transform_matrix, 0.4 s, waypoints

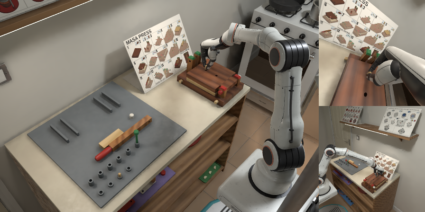R 657 -308 120, 1 2 -100, 97 -25 1, 0, tips 22 52 176, 23 78 178, 9 64 89, -15 61 79, -31 60 73. Base. Camera -72 761 1070, 51 -50 -71, -70 -72 1
matrix: 0.247 0.969 0.011 0.657 0.969 -0.247 0.023 -0.308 0.025 0.005 -1.000 0.120; gripper: 0.000; thumb: 0.022 0.052 0.176; index: 0.023 0.078 0.178; middle: 0.009 0.064 0.089; ring: -0.015 0.061 0.079; little: -0.031 0.060 0.073
base: 0.000 0.000 0.000

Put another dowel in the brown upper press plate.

matrix: 0.247 0.969 0.012 0.656 0.969 -0.248 0.024 -0.308 0.026 0.006 -1.000 0.118; thumb: 0.025 0.074 0.169; index: 0.027 0.055 0.169; ring: -0.014 0.060 0.080; little: -0.030 0.059 0.073
